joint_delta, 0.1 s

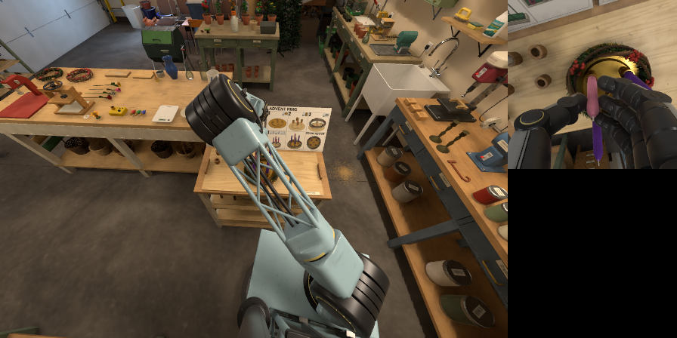R joints -61 55 -46 95 48 52 93, 674 364 190, 0 0 -100, -12 -99 0, 13, tips 0 -19 176, 30 15 177, 0 17 179, -30 14 177. Torso joints 705. Camera 9 220 965, 55 13 -83, 23 -97 0

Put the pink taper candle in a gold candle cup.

R504505506501505492497487t500502499i500500500m500497498r500500500
